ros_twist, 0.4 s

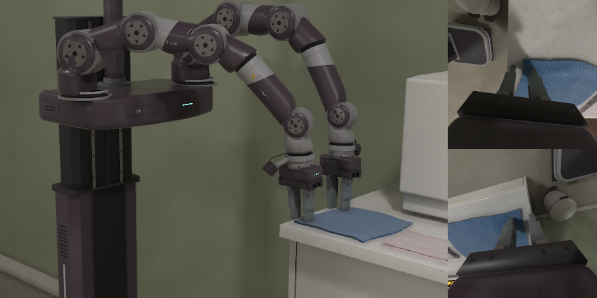R 520 88 925, 4 7 -100, -100 5 -4, 29. L 531 224 924, 5 -7 -100, 100 -5 5, 29. Camera 1507 -1272 1434, -66 72 -21, 74 68 1

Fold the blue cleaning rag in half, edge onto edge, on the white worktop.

right_twist: {linear: {x: 0.003, y: 0.001, z: 0.003}, angular: {x: 0.00, y: 0.00, z: 0.00}}
right_gripper: {position: 0.010}
left_twist: {linear: {x: 0.001, y: -0.002, z: 0.002}, angular: {x: 0.00, y: 0.00, z: 0.00}}
left_gripper: {position: 0.010}
